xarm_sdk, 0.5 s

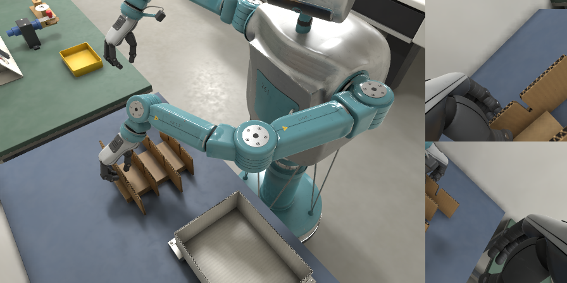R 499 -313 214, 0 0 -100, 100 9 0, 25, tips 15 27 124, 21 67 125, 4 67 125. L 651 -45 73, 0 0 -100, -100 -8 0, 19, tips 15 -30 124, 21 -63 125, 4 -65 125. Base. Camera 701 521 811, -34 -54 -77, -85 53 0
right.set_servo_cartesian([498.5, -312.9, 213.7, -180.0, -0.2, 95.1])
right.set_gripper_position(223)
right.move_thumb(14.7, 27.0, 124.4)
right.move_index(21.0, 67.4, 125.4)
right.move_middle(4.3, 67.0, 124.9)
left.set_servo_cartesian([651.3, -44.9, 72.6, -179.9, 0.2, -85.2])
left.set_gripper_position(166)
left.move_thumb(15.2, -30.2, 124.4)
left.move_index(20.8, -63.1, 125.1)
left.move_middle(4.5, -64.7, 125.2)
base.move(0.0, 0.0, 0.0)

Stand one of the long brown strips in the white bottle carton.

right.set_gripper_position(225)
right.move_thumb(14.9, 26.6, 124.4)
right.move_index(21.0, 67.6, 125.5)
right.move_middle(4.3, 67.1, 124.9)
left.set_servo_cartesian([651.2, -45.2, 73.1, -179.9, 0.2, -85.2])
left.set_gripper_position(74)
left.move_thumb(15.1, -36.0, 124.1)
left.move_index(20.8, -59.3, 124.9)
left.move_middle(4.5, -59.0, 125.0)
base.move(0.0, -0.1, 0.0)
